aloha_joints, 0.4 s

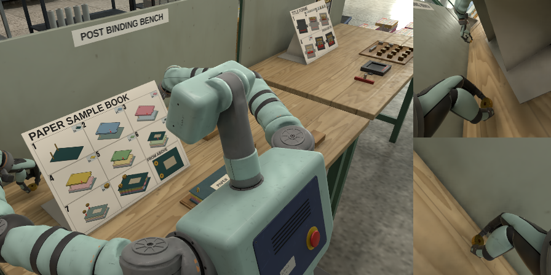R joints 109 62 -96 58 112 -51 30, 766 -318 42, 1 0 -100, 100 9 1, 9, tips 13 24 104, 13 55 105, 6 37 54. L joints 92 47 -48 47 130 -93 -29, 716 200 39, 0 0 -100, -32 95 0, 10, tips 13 -23 104, 13 -54 105, 5 -37 54. Torso joints 103. Base. Camera -160 442 711, 55 -63 -55, -75 -66 1
[1.611, 0.819, -0.830, 0.814, 2.266, -1.620, -0.497, 0.12, 0.013, -0.023, 0.104, 0.013, -0.054, 0.105, 0.005, -0.037, 0.054, 1.902, 1.088, -1.670, 1.021, 1.954, -0.897, 0.532, 0.12, 0.013, 0.024, 0.104, 0.013, 0.055, 0.105, 0.006, 0.037, 0.054, 0.103, 0.000, 0.000, 0.000]

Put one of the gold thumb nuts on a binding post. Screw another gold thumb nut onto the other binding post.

[1.575, 1.012, -0.834, 0.930, 2.348, -1.644, -0.441, 0.00, 0.014, -0.034, 0.101, 0.014, -0.043, 0.102, 0.005, -0.038, 0.052, 1.973, 1.287, -1.653, 1.329, 1.945, -0.956, 0.553, 0.00, 0.014, 0.034, 0.102, 0.014, 0.046, 0.102, 0.006, 0.038, 0.052, 0.103, 0.000, 0.000, 0.000]
